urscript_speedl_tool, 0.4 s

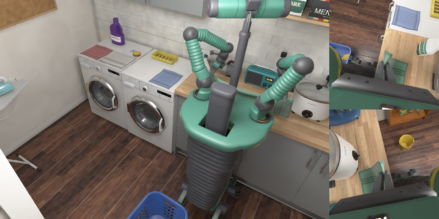R 811 1056 1323, 29 94 -19, -54 0 -84, 6. L 359 1056 1615, -29 94 18, 54 0 84, 6. Base. Camera 2205, 1 66 75, 100 -1 0

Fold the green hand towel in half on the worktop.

speedl(in_tool([-0.025, -0.006, 0.075, -0.19, 0.02, -0.09]), a=5) # right
rq_move(242) # right
speedl(in_tool([-0.023, -0.004, 0.075, 0.18, 0.03, 0.07]), a=5) # left
rq_move(242) # left
set_base([0.000, 0.000, 0.000])
